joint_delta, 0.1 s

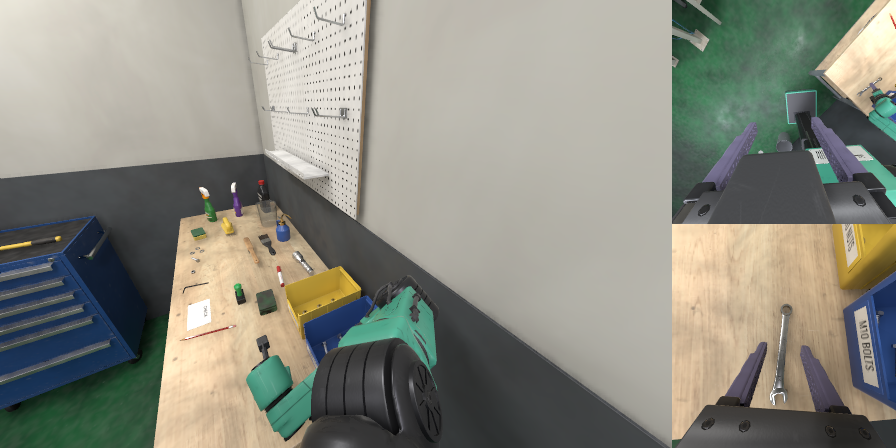R joints -35 65 -18 129 8 -74 -71, 320 -355 44, 27 -35 -90, -80 -60 0, 49. L joints 168 22 -135 69 154 -115 33, 386 197 608, 0 0 -100, 0 -100 0, 80. Torso joints 941. Camera 77 -89 701, 24 -85 -47, -96 -27 0

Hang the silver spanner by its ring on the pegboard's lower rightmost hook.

R516489480480492510497491 L500500500500500500500500
